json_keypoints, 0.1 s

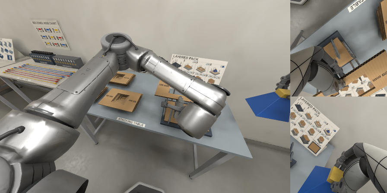R 567 -452 310, 10 -1 -99, 99 -6 10, 32, tips 14 25 134, 26 73 135, 7 74 135, -11 46 60. L 519 -63 213, 100 -4 -4, 4 -1 100, 2, tips 16 -37 134, 25 -55 135, 6 -56 134, -11 -47 60. Base. Head 14 41. Camera 137 17 552, 72 19 -66, 25 -97 0
{"right": {"points": [554.2, -451.0, 429.2, 540.8, -450.8, 307.1, 592.5, -454.1, 312.6], "thumb": [14.4, 25.4, 134.2], "index": [25.7, 73.4, 135.0], "middle": [6.9, 74.0, 135.3], "ring": [-10.7, 46.2, 60.3]}, "left": {"points": [399.6, -58.9, 217.0, 519.8, -63.4, 223.5, 519.0, -63.2, 201.7], "thumb": [16.4, -37.4, 133.8], "index": [25.0, -55.2, 134.9], "middle": [6.0, -55.6, 134.3], "ring": [-10.8, -46.9, 60.4]}, "base": [0.0, 0.0, 0.000], "head": [0.250, 0.722]}

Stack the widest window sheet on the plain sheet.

{"right": {"points": [553.8, -451.1, 430.4, 547.8, -451.2, 309.1, 585.2, -453.5, 313.1], "thumb": [18.4, 54.4, 125.2], "index": [24.0, 58.8, 130.5], "middle": [6.2, 60.1, 129.6], "ring": [-10.7, 45.4, 60.9]}, "left": {"points": [393.9, -109.5, 216.3, 514.1, -115.1, 221.7, 513.3, -115.1, 201.7], "thumb": [11.4, -59.3, 124.9], "index": [23.0, -46.8, 131.5], "middle": [6.2, -50.1, 131.7], "ring": [-10.8, -47.0, 60.4]}, "base": [0.0, -0.2, 0.000], "head": [0.248, 0.722]}
